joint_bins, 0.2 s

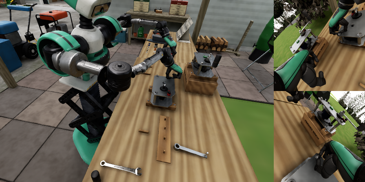R joints 92 5 -88 81 59 -64 47, 523 162 960, 0 0 -100, 82 57 0, 4, tips 18 33 106, 18 60 107, 6 44 76, -10 41 68, -21 40 61. L joints 77 97 -65 118 94 -57 1, 445 375 1023, 0 0 -100, -94 34 0, 21, tips 17 -22 107, 17 -72 108, 6 -44 74, -10 -40 66, -22 -39 59. Torso joints 256. Base. Camera 547 -632 1447, -24 74 -62, 94 35 5

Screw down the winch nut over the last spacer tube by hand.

128 129 128 128 128 128 128 31 127 126 128 128 130 128 128 128 128 128 128 128 128 128 128 128 127 128 128 127 128 129 55 128 128 128 128 128 128 128 128 128 128 128 128 128 128 128 128 128 128 128
